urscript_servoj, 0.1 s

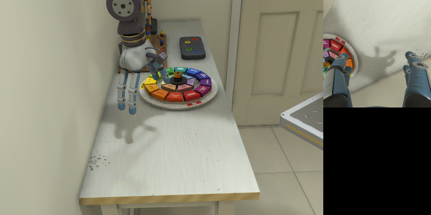R joints -41 43 104 -13 36 -58, 653 329 140, 5 -13 -99, -33 93 -14, 126, tips 19 -74 147, 18 74 147, -18 74 147, -18 -74 147. Torso joints 520. Base. Camera 14 685 550, 71 -45 -54, -56 -83 -5
servoj([-0.7090, 0.7517, 1.8151, -0.2253, 0.6370, -1.0173])
rq_move(0)
set_thumb([0.019, -0.074, 0.147])
set_index([0.018, 0.074, 0.147])
set_middle([-0.018, 0.074, 0.147])
set_ring([-0.018, -0.074, 0.147])
set_torso([0.520])
set_base([0.000, 0.000, 0.0000])

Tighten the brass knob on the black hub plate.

halt
